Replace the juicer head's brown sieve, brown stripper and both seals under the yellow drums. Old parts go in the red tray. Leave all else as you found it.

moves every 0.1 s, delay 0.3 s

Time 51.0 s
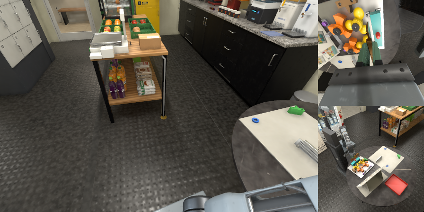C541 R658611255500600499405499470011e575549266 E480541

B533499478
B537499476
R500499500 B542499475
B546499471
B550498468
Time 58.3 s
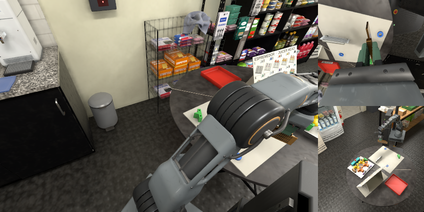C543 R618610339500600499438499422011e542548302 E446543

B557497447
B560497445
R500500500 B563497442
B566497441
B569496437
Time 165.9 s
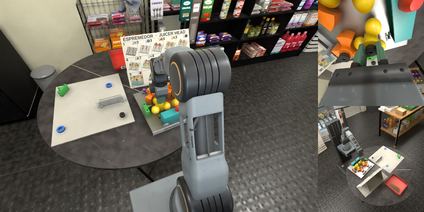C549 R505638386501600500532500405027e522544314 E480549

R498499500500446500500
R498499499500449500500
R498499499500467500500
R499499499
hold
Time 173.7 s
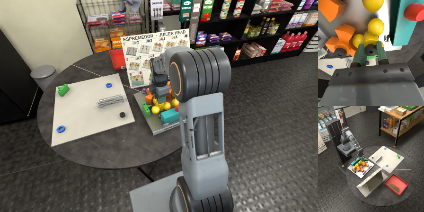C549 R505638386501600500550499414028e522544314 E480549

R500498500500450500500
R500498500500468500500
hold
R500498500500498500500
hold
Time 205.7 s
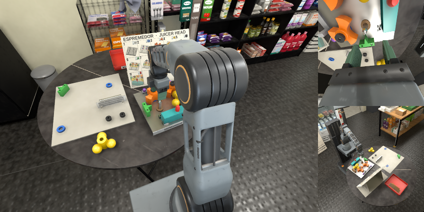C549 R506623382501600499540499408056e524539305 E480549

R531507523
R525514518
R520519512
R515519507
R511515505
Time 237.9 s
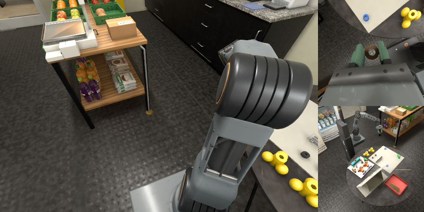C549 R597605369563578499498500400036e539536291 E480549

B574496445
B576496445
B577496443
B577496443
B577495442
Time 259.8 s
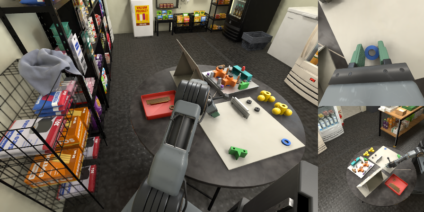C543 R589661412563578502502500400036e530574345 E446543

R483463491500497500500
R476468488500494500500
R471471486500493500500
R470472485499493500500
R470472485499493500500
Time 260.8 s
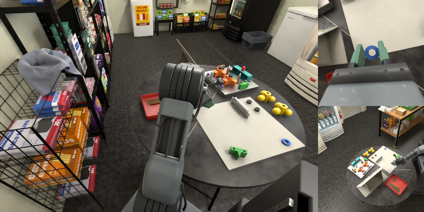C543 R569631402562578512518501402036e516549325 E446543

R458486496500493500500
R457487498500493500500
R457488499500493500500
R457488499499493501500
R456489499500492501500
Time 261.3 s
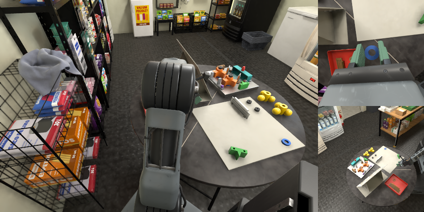C543 R549621398560578520531501405036e507541313 E446543

R457489499500492500500
R456488500500493500500
R457487500500493500500
R462489499500493500500
R469491499500494500500
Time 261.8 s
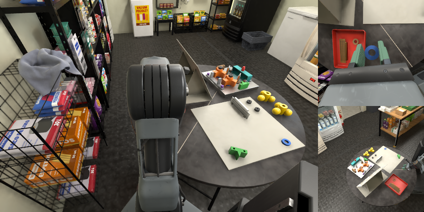C543 R526614397556578528544501410036e502539306 E446543

R476493500500496501500
R483495500499497501500
R489497499
R494498499500499500500
R497499499
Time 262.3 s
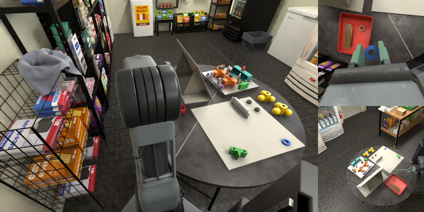C543 R507609397553578534553501415036e498538302 E446543

R499500500
hold
hold
hold
B497500503
B493500507
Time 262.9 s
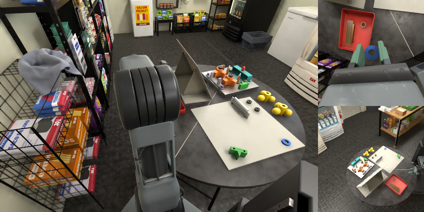C543 R504608397552578534555500416036e498538302 E446543

B487500512
B482500516
B476500521
B471499526
B465499531
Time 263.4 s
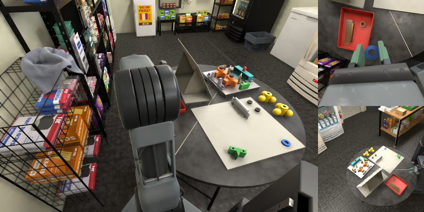C543 R504608397552578534555500416036e497538303 E446543

B461499534
R500500500 B456499536
R499500500 B452498542
B447498546
B443497549
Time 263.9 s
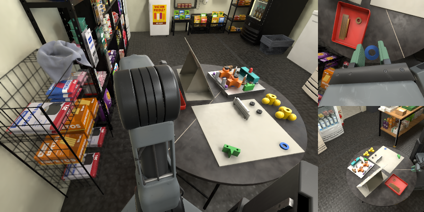C543 R504608397552578534555500416036e496538304 E446543

B440497551
B437497554
B434497555
B431496559
B429496562
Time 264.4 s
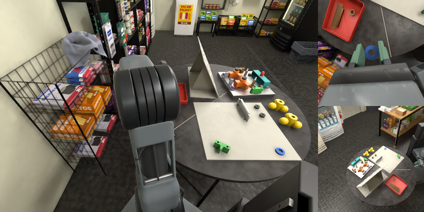C543 R504608397552578534555500416036e496538304 E446543

R500500500 B427496562
B425496563
B424495565
B423495566
B423495565
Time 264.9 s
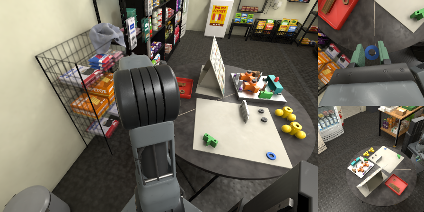C543 R504608397552578534555500416036e495538305 E446543

B424495564
B424495564
B425495563
B426495562
B428495561
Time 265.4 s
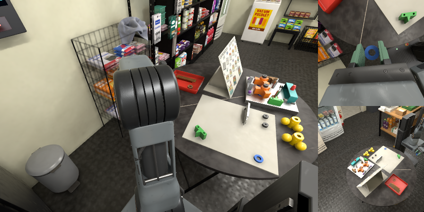C543 R503608397552578534555500416036e495538305 E446543

B430496558
B433496556
B435496554
B438496552
B442497548
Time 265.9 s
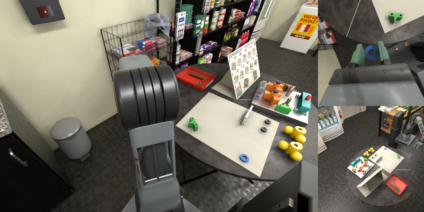C543 R503608397552578534555500416036e495538305 E446543

B446497545
B450497542
B454498538
B459498532
B464498529
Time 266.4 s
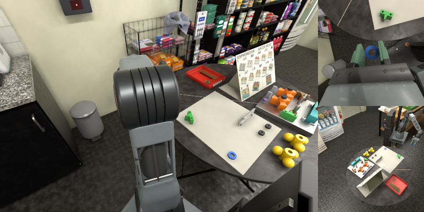C543 R503608397552578534555500416036e496538304 E446543

R500500500 B469499525
B474499518
B479499514
R501500501 B484499511
B490499507
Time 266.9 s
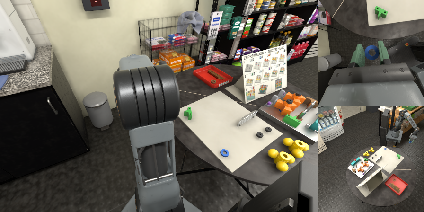C543 R503608397552578535555500416036e497538303 E446543

B495499503
hold
hold
hold
B500500500
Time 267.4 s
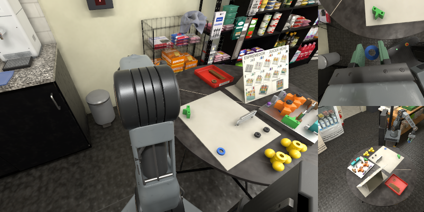C543 R504608397552578534555500416036e498538302 E446543

B498500501
B495500503
B490500507
B485500509
B480500511
B476500513
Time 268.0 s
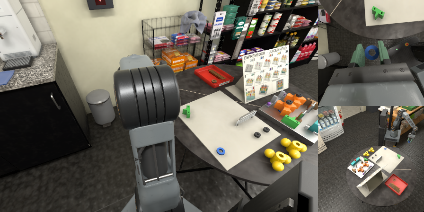C543 R504608397552578534555500416036e498538302 E446543

B472500516
B467500518
B463500521
B459500525
B455499529
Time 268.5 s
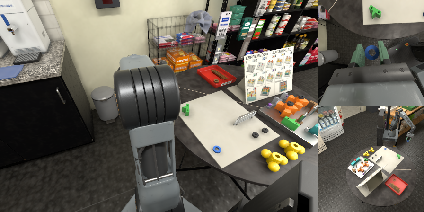C543 R504608397552578534555500416036e498538302 E446543

B451499533
B447499535
R499500500 B444499537
B441498540
B438498543
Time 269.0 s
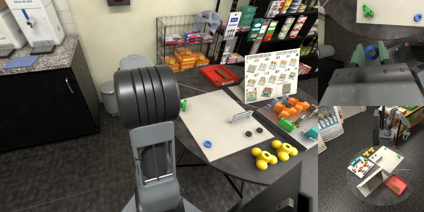C543 R504608397552578534555500416036e498538302 E446543

B435498544
B433497546
B430497548
B428497548
B427497548
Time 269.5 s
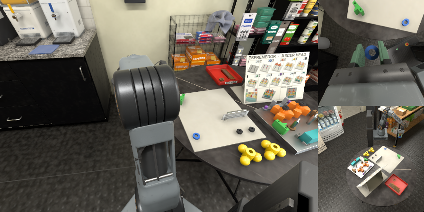C543 R504608397552578534555500416036e498538302 E446543

B426496552
B424496552
B423496551
B423496551
B423496552
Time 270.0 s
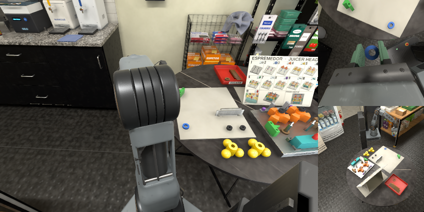C543 R504608397552578534555500416036e498538302 E446543

B423496551
B423496551
B423496551
B424496550
B425496549
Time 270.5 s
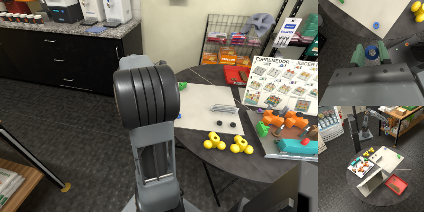C543 R504608397552578534555500416036e498538302 E446543

B427496549
B429497547
B431497545
B433497544
B435497543
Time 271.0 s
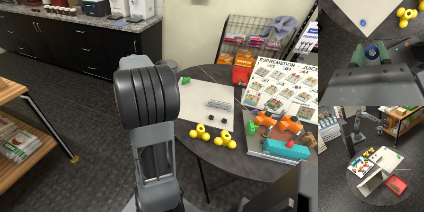C543 R504608397552578534555500416036e498538302 E446543

B438497540
B441498538
B444498535
B448498533
B452498532
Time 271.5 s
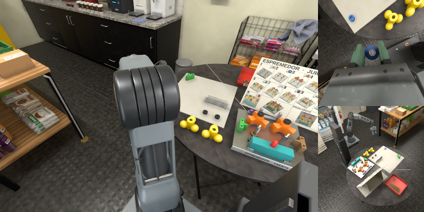C543 R504608397552578534555500416036e498538302 E446543

B455499528
B459499524
R501500500 B463499523
B467499521
B471499517
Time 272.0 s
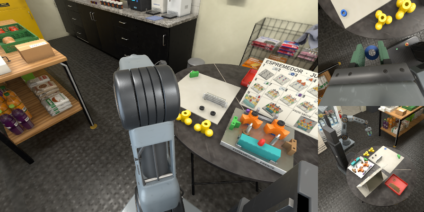C543 R504608397552578534555500416036e498538302 E446543

B476500513
B481500510
B486500509
B490500508
B495500505
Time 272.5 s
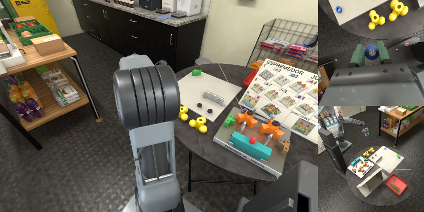C543 R504608397552578535555501416036e498538302 E446543

hold
hold
hold
hold
B500500498
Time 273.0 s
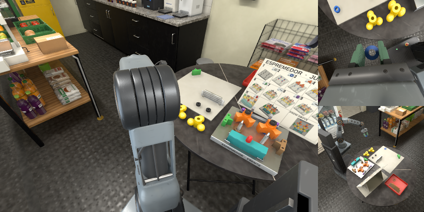C543 R504608397552578534555500416036e498538302 E446543

B500500494
B500500488
B500500482
B500500475
R501500500 B500500469
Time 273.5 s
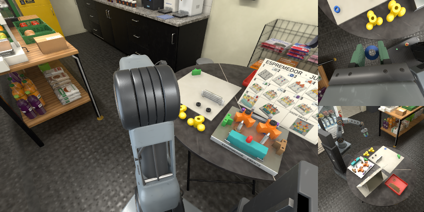C543 R504608397552578534555500416036e498538302 E446543

B500500464
B500500459
B500500454
B500500449
B500500444
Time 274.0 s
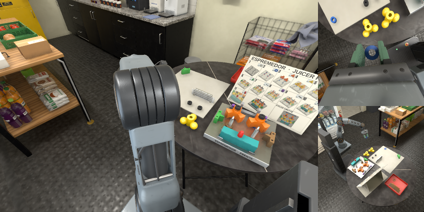C543 R504608397552578534555500416036e498538302 E446543

B500500439
R501500500 B499500435
B499500431
B500500427
B500500423
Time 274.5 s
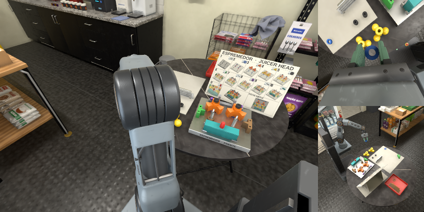C543 R504608397552578534555500416036e498538302 E446543

B500500420
B500500418
B500500416
B499500414
B499500412
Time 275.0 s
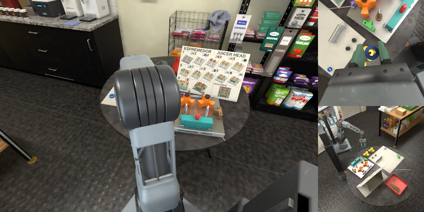C543 R504608397552578534555500416036e498538302 E446543

B500500411
B500500411
B500500411
B500500411
B500500412
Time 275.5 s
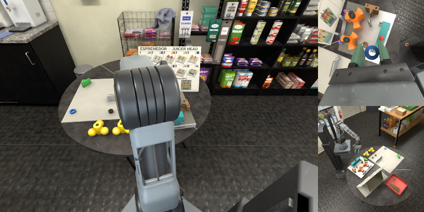C543 R504608397552578534555500416036e498538302 E446543

B499500413
B499500415
B500500417
B500500420
B500500422
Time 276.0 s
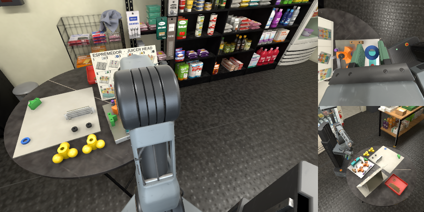C543 R504608397552578534555500416036e498538302 E446543

B500500425
B500500429
B500500434
B500500438
B500500442
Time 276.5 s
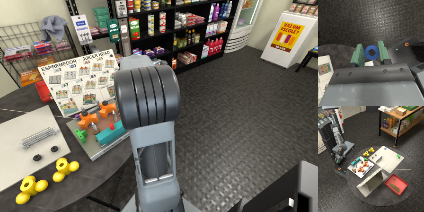C543 R504608397552578534555500416036e498538302 E446543

B499500447
B499500453
B500500458
R499500500 B500500463
B500500469
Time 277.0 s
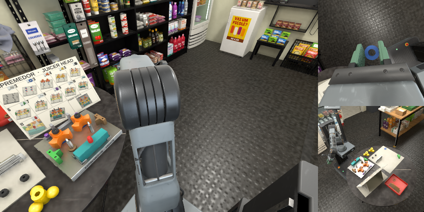C543 R504608397552578534555500416036e498538302 E446543

B500500475
B500500481
R499500500 B500500487
B500500493
hold
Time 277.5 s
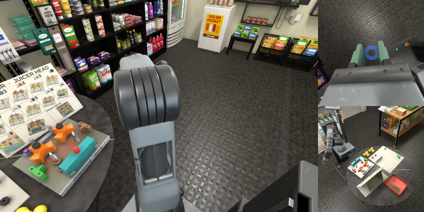C543 R504608397552578534555500416036e498538302 E446543

hold
hold
E509502
E533506
E565511
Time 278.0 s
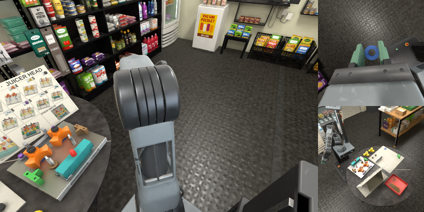C543 R504608397552578534555500416036e498538302 E446543

E594516
E609518
E603517
E576512
hold
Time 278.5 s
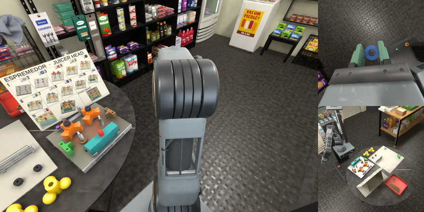C546 R548607391559578519530500405036e517537301 E461546

hold
hold
hold
hold
hold
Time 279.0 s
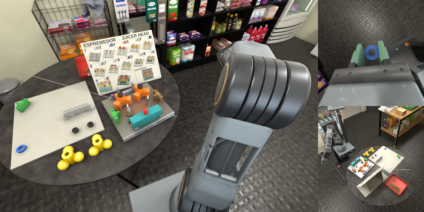C549 R596606369562578499498500400036e538536294 E480549

hold
R492501502500498500500
R483502506500496500500
R471502510500494500500
R463503512500492500500
R457504513500490500500
R455505514500490501500
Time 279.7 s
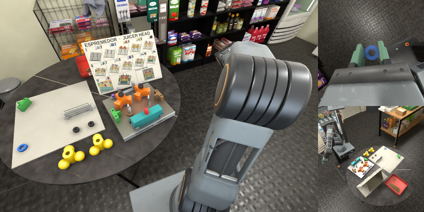C549 R593607370563578501501500400036e538536294 E480549

R454505512500491501500
R455505510500491501500
R455505509500490500500
R455506509500490500500
R455505510500490501500
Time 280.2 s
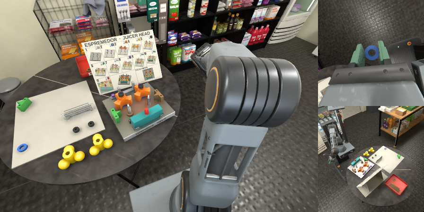C549 R571609377562578511517500401036e533535293 E480549

R456504512500491501500
R455503513500491501500
R454504514500490500500
R454504512500490500500
R456505511500490500500
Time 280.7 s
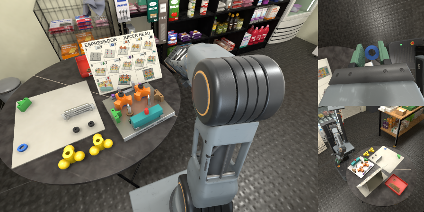C549 R548611382559578521534500406036e529536295 E480549

R457506510500490501500
R457506511500490501500
R456505512500491501500
R455505513500491500500
R457509512500491500500
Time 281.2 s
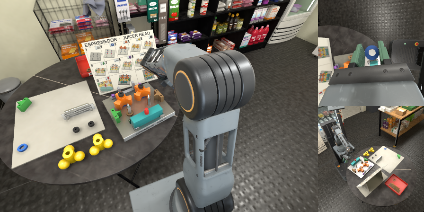C549 R524613389554578531550500413036e523538300 E480549

R461513510501492500500
R469518507
R477520505500498501500
R485518504
R490513502
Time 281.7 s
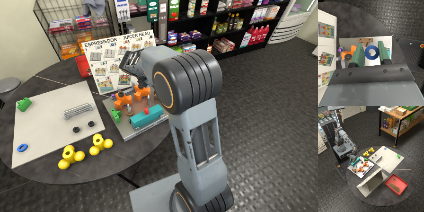C549 R501618395549578539563500422036e514542307 E480549

R494509501
R496506501
hold
hold
hold
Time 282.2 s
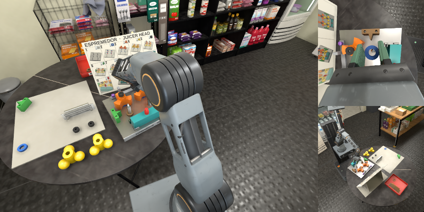C549 R493626397547578540564500423036e509546312 E480549

hold
hold
hold
R501500500
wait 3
R500502500
R500504500
R500508500
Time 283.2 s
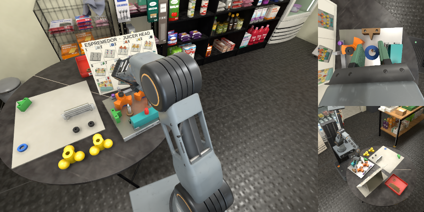C549 R493627397547578540564501423036e509547312 E480549

R500511500
R500512499
R500511499
R500509500
R500508501
